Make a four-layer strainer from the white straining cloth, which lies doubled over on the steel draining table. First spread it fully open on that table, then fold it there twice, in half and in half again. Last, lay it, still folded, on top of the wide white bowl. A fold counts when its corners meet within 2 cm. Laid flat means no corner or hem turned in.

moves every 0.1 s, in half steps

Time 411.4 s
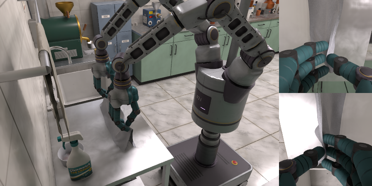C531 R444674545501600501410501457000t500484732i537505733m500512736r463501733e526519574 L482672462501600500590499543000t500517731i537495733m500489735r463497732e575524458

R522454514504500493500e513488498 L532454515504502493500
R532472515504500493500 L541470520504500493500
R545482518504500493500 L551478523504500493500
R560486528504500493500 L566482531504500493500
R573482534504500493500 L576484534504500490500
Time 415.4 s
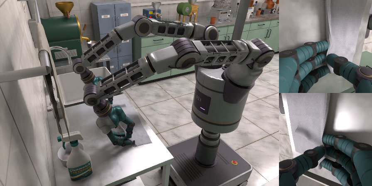C531 R444698545539590518418543461000t500484732i537504733m500512736r463500733e506567560 L481698461539590519582457539000t500517731i537495733m500489735r463497732e551575459

hold
hold
hold
hold
L504498498
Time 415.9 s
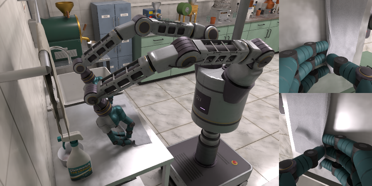C531 R444698545539590518418543461000t500484732i537504733m500512736r463500733e506567560 L481698461538591518582458539000t500517731i537495733m500489735r463497732e551574460

L504498498
hold
hold
R495470496496500507500 L497466497496500507500
R487442494491500516500 L490436494493500515500
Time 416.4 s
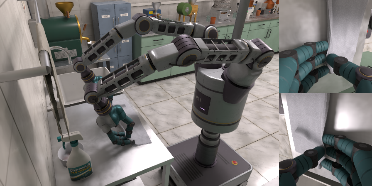C531 R443696545536592517417540461000t500484732i537504733m500512736r463500733e507564561 L480695461535592517583461540000t500517731i537495733m500489735r463497732e552571459

R484420491490500521500 L487412491490500521500
R482422490490500521500 L487416491490500521500
R476424485491500519500 L479418490491500519500
R468420485491500519500 L472416486493500518500
R463412481491500519500 L469408484491500519500
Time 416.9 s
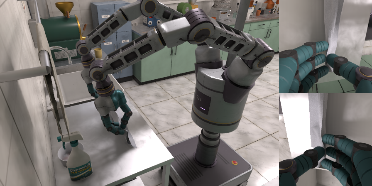C531 R435676541518598509411520458000t500484732i537504733m500512736r463500733e514541565 L473674457518598508588480542000t500517731i537495733m500489735r463497732e561546458

R460404479491500519500 L468402482491500519500
R460414479491500519500 L465412483491500519500
R460436479491500516500 L465434480493500518500e511480499
R463468481493500515500 L466464481494502513500
R465490483494500513500 L466488481494500513500
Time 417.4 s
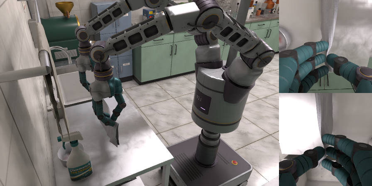C531 R424660536503600502410503457000t500484732i537504733m500512736r463500733e520530569 L463657453503600502591496542000t500517731i537495733m500489735r463497732e567534459

R471500485495500512500 L471500485495500512500
R479500490495500512500 L481502489495500512500
R498506496494500510500 L498508499495500509500
R515516505495500509500 L516516506495500509500
R528528514495500509500t500508497 L529526515496500510500
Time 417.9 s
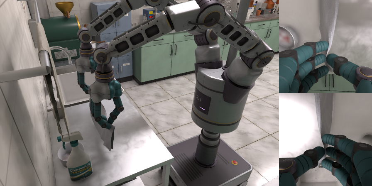C531 R421664534495600498410495457000t500484732i537504733m500512736r463500733e521528570 L460661451495600497590505543000t500517731i537495733m500489735r463497732e569531459

R538536517495500509500 L538534517496500510500
R544538520496500510500e518474507 L548538521496500510500
R550538522496500510500e519472509 L556536524496500510500
R553538522494500510500e518474513 L560536526496500510500
R556538524494500510500e514478517 L561536527495500509500
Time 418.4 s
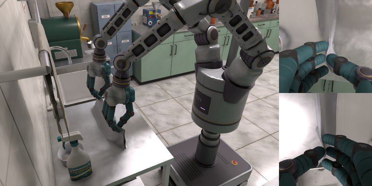C531 R432675540485599493411484458000t500484732i537504733m500512736r463500733e527518574 L473672457485599494589516542000t500517731i537495733m500489735r463497732e576521460

R556540524494500510500 L562540530494500510500
R557540526495500512500 L562544530494500510500
R560544528495500512500 L566548531495500512500
R561546527494500513500 L567552532494500513500
R556540524494500510500 L560546528494500510500
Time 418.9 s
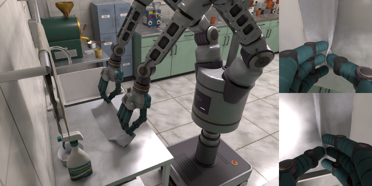C531 R447688546473596488413471459000t500484732i537504733m500512736r463500733e531513579 L489685465473596489586529541000t500516731i537495733m500489735r463497732e579512473

R545532521495500509500 L551538526493500508500e472496590
R538526517496500507500 L545534521495500506500
R538528514498500506500 L542534518495500506500
R537524516498500506500 L540532518495500506500
R535522515496500505500 L538526517492498506500e462532639
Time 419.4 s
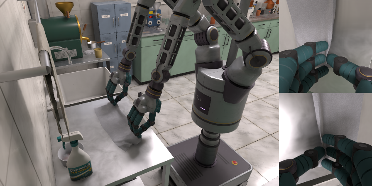C531 R456695551466593484416462461000t500484732i537504733m500512736r463500733e530513582 L499695470466593486584537540000t500516730i537495733m500489735r463497732e572512502

R532516515496500505500 L535522515492498506500e469536621
R529510512496500505500 L529514512493500505500e479534598
R523506507499500504500 L526512509495500503500e485530572
R516502503500500503500 L518506507
R510500501 L509502502497498500500
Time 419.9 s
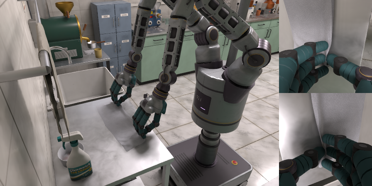C531 R461698553462591482418458462000t500484732i537504733m500512736r463500733e529514584 L505698472462591483582542539000t500516730i537495733m500489735r463497732e568518525

L504498498
hold
hold
hold
R503496500499500502500t500506497i500501500m500492497r500502500
Rt500497499i500511501m500502498r500513502
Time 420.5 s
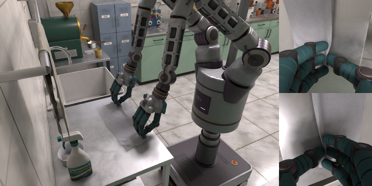C531 R461698553462591482418458462000t500484732i537505733m500512736r463501733e529514585 L505698472462591482582542539000t500516730i537495733m500489735r463497732e568518526

R503496500t500486500i500522502m500515499r500517501
Rt500482500i500523501m500516498r500524501
Rt500484501i500518500m500517500r500518500
Rr500515501
hold
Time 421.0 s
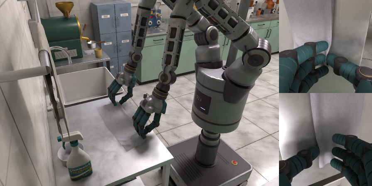C531 R461698553462591482418458462033t500469731i537530734m500530734r463527734e529514585 L505698472462591482582542539000t500516730i537495733m500489735r463497732e568518526

Rt500496500
Rt500495501
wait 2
R506498500t500495501
R509496502t500495502
R510496504t500494502
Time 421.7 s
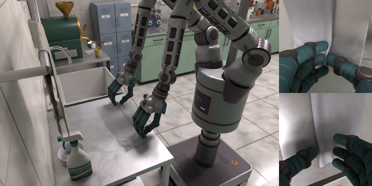C531 R462698554462591482418458462038t500466732i537532734m500532735r463531735e529513585 L505698472462591482582542539000t500516730i537495733m500489735r463497732e568518526

R510494504
R510492504
R511484502
R510470504
R509456502t500502499
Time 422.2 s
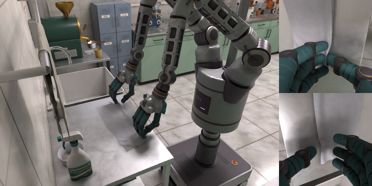C531 R463694555461590482418457462042t500462733i537532734m500532735r463531735e531511587 L505698472462591482582542539000t500516730i537495733m500489735r463497732e568518526

R509452502t500503499
R501456498501502498500t500503499
R487466494501506493500
R469474487502512486500
R453478483504520480500t500501500
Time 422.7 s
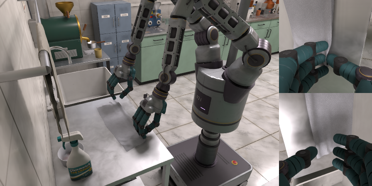C531 R460685554467593484413464467039t500465732i537532734m500532735r463531735e537505587 L505698472462591482582542539000t500516730i537495733m500489735r463497732e568518526

R443480480505524476500
R442482476504526474500
R446488480504526477500
R453494483503528484500
R459498486505528488500 L503498500
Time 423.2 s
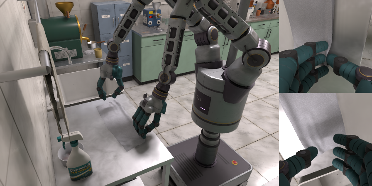C531 R446683549486599493402485489039t500465732i537532734m500532735r463531735e532512575 L505698472462591482582542539000t500516730i537495733m500489735r463497732e568518526

R462500488504528490500
R462502488504526490500
R463508491504526490500
R464512490505528491500
R465514491505528491500
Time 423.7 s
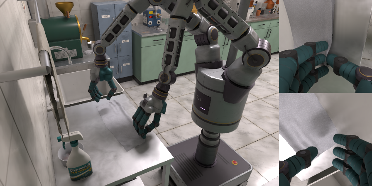C531 R437686547498600500401498515039t500465732i537532734m500532735r463531735e525525564 L505698472462591482582542539000t500516730i537495733m500489735r463497732e568518526

R474512493502522494500
R487506499500512497500 L503496500
hold
hold
hold
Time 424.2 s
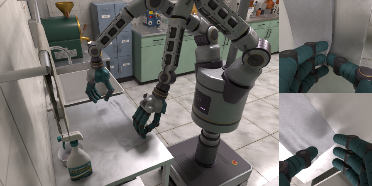C531 R434687547501600500403501523039t500465732i537532734m500532735r463531735e521531561 L505698473462591482582542539000t500516730i537495733m500489735r463497732e568518526

R503496497
hold
R503496497
hold
hold
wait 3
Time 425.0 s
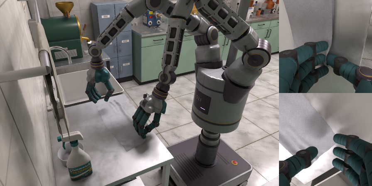C531 R434687546500600500403500522039t500465732i537532734m500532735r463531735e521531561 L505698473462591482582542539000t500516730i537495733m500489735r463497732e568518526

R501516498
R500536497
R500544497
R498536499
R501528498
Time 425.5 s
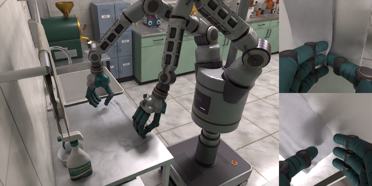C531 R433697546501600500403501522039t500465732i537532734m500532735r463531735e518537560 L505698472462591482582542539000t500516730i537495733m500489735r463497732e568518526

R503522500
R504516498
R503514500
R503510500
R503506500
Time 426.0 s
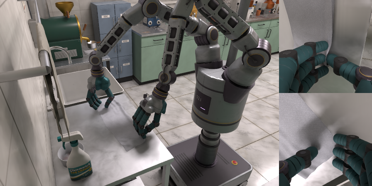C531 R433701546501600500403501522038t500465732i537532734m500532734r463531735e517540560 L505698472462591482582542539000t500516730i537495733m500489735r463497732e568518526

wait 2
Rt500502500i500498500m500498500r500497500
Rt500504500i500496500m500496500r500495500
Rr500495500
R502504501t500504500i500496500m500496500r500495500
Rt500504501i500496501m500496501r500495500
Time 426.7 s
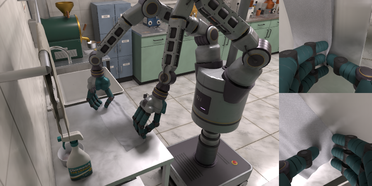C531 R433701546501600500403501522030t500469731i537528734m500527734r463526735e516540560 L505698472462591482582542539000t500516730i537495733m500489735r463497732e568518526

Ri500496501r500495500
Rt500504501i500496500m500496501r500495500
Rt500505500i500494500m500495500r500495500
Rt500505500i500494500m500495500r500495500
Rt500505500i500495500m500495500r500495500
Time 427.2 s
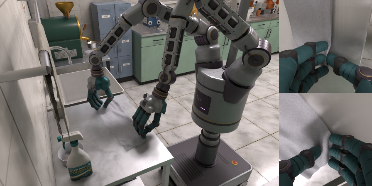C531 R433701546501600500403501522017t500475732i537521735m500520734r463519735e516540560 L505698472462591482582542539000t500516730i537495733m500489735r463497732e568518526

Rt500504500i500494500m500496500r500495500
Rt500504501i500494500m500496501r500495500
Rt500504501i500494500m500496501r500495500
Rt500504501i500494500m500496501r500495500
Rt500504500i500494500m500495500r500495500
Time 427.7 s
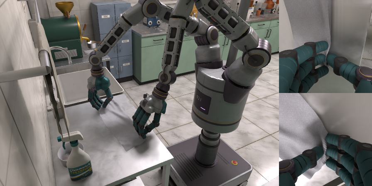C531 R433701546501600500403501522004t500481732i537513735m500514735r463512735e516540560 L505698473462591482582542539000t500516730i537495733m500489735r463497732e568518526

Rt500505500i500494500m500494500r500494500
Rt500499500i500494500m500494500r500495500
Rt500501499i500499499m500498499r500499499
Rt500506498i500497499m500496498r500498499
R504506501t500510497i500497498m500495498r500497498
Rt500512496i500495498m500493498r500495498
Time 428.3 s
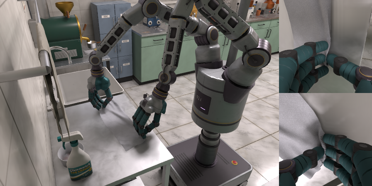C531 R433701546501600500403501522000t500483732i537505734m500511735r463505734e517540560 L505698472462591482582542539000t500516730i537495733m500489735r463497732e568518526

R504506501
R507506501r500498499
R510506501t500510496
R511506499
R511506499
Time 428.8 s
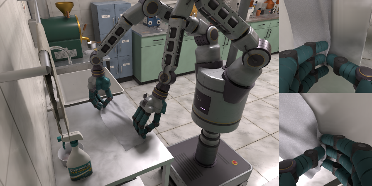C531 R434701546500600500403500522000t500484731i537502733m500512735r463502732e517539560 L505698473462591482582542539000t500516730i537495733m500489735r463497732e568518526

R514506499
R514506499
R513506498
R511506499
R513506498
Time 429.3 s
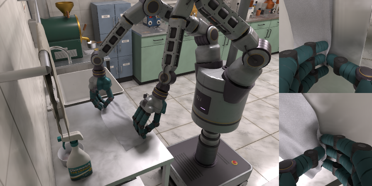C531 R435701545499600500403500522000t500485731i537502733m500513735r463502732e518538559 L505698472462591482582542539000t500516730i537495733m500489735r463497732e568518526

R514506499
R514506499
R513506501
R511506499
hold
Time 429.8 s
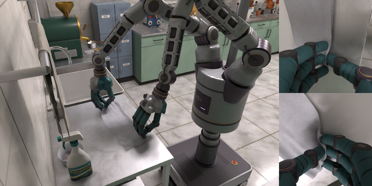C531 R437701545499600500403499522000t500485731i537502733m500513735r463502732e519537559 L505698472462591482582542539000t500516730i537495733m500489735r463497732e568518526

hold
R507506501
R507504501
R507500501
R507492501
R507482501
R507472501
R514462502
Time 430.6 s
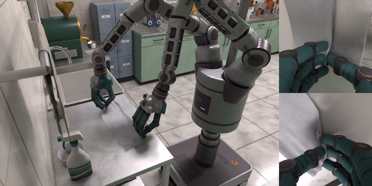C531 R438698545500600500403500522000t500485731i537502733m500513736r463502732e520535559 L505698472462591482582542539000t500516730i537495733m500489735r463497732e568518526

R521458503
R530454505
R537450509
R546442511
R547442509e534456500
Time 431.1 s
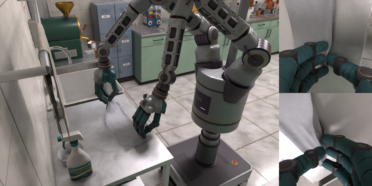C531 R446687547499600499403499522000t500485731i537502733m500513736r463502732e527522562 L505698472462591482582542539000t500516730i537495733m500489735r463497732e568518526

R532460506
R513484501
hold
hold
hold
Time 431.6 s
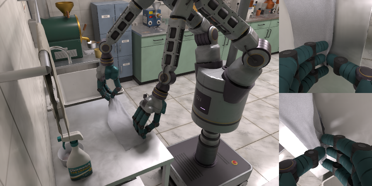C531 R449682548500600500403500522000t500486731i537502733m500513736r463502732e531518562 L505698472462591482582542539000t500516730i537495733m500489735r463497732e568518526

R506494500
R506494500
R506492500
R504494501
hold
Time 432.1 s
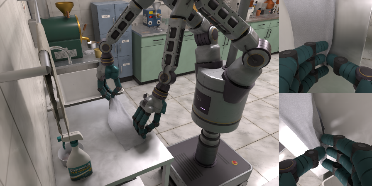C531 R450681548500600500403500522000t500486731i537502733m500514736r463502732e531518562 L505698472462591482582542539000t500516730i537495733m500489735r463497732e568518526

hold
hold
hold
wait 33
R477506496
R453518493
